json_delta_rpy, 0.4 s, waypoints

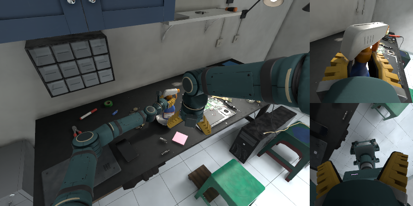R 465 -4 1125, 0 0 -100, 0 -100 0, 87. L 832 120 959, 92 -39 -9, -39 -92 1, 30. Camera 93 21 1537, 75 19 -64, 25 -97 0

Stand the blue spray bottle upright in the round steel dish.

{"right": {"position": {"x": -0.4, "y": -0.3, "z": 0.1}}, "left": {"position": {"x": -2.2, "y": -0.3, "z": -25.9}, "grip": 0.24}}
